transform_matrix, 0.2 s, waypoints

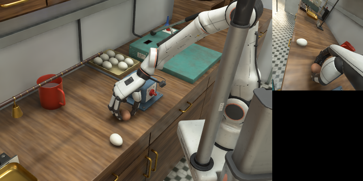R 258 411 881, 0 0 -100, -21 98 0, 41, tips 22 35 177, 34 97 178, 9 98 178, -14 57 94, -30 55 85. Camera -759 553 1756, 80 -14 -59, -14 -99 6
matrix: -0.977 -0.212 -0.002 0.258 -0.212 0.977 -0.001 0.411 0.002 0.000 -1.000 0.881; gripper: 0.041; thumb: 0.022 0.035 0.177; index: 0.034 0.097 0.178; middle: 0.009 0.098 0.178; ring: -0.014 0.057 0.094; little: -0.030 0.055 0.085

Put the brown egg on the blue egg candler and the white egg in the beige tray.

matrix: -0.977 -0.212 -0.001 0.258 -0.212 0.977 -0.001 0.411 0.002 0.000 -1.000 0.881; gripper: 0.032; thumb: 0.022 0.040 0.177; index: 0.034 0.095 0.178; middle: 0.009 0.092 0.178; ring: -0.014 0.057 0.093; little: -0.029 0.056 0.085
